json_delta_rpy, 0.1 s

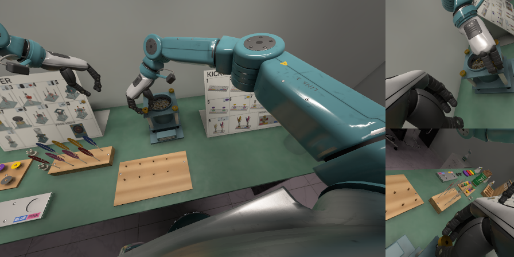R 567 35 171, 1 0 -100, -12 99 0, 19, tips 16 29 124, 21 63 126, 4 63 126. L 634 189 253, 0 0 -100, -59 80 0, 19, tips 15 -30 125, 21 -64 126, 4 -64 125. Base. Head -19 53. Camera 154 -24 533, 57 -20 -80, -33 -95 0

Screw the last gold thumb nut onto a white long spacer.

{"right": {"position": {"x": -0.3, "y": -0.3, "z": -0.4}, "grip": 0.04}}
